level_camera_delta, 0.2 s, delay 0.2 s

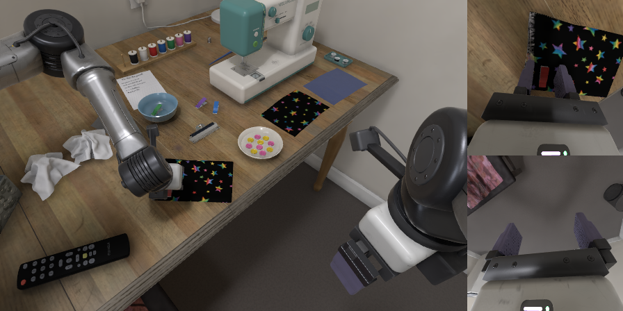R 178 321 136, 2 100 6, 90 -4 44, 94. L -151 557 418, 2 85 53, 100 0 -3, 38. Base. Camera 590, 1 74 67, 100 -2 0

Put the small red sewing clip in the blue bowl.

R500500500 L500508500500500500490 B500500500
